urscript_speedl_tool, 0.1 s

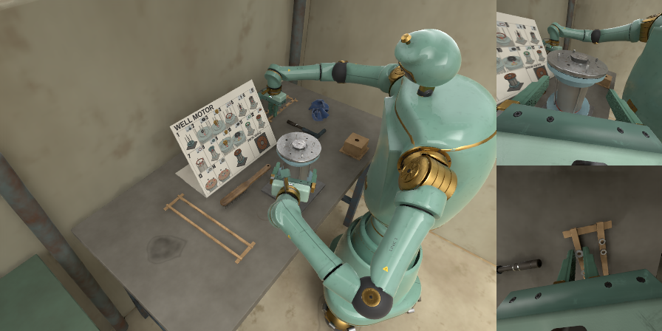R 109 929 1297, 1 100 0, -77 0 64, 15. L 146 753 738, 27 14 95, 96 0 -27, 108. Base. Camera 952, -1 70 71, 100 1 0

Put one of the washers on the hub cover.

speedl(in_tool([0.001, 0.001, -0.052, 0.00, 0.00, 0.00]), a=5) # right
rq_move(226) # right
speedl(in_tool([0.000, 0.000, 0.000, 0.00, 0.00, 0.00]), a=5) # left
rq_move(4) # left
set_base([0.000, 0.000, 0.00])
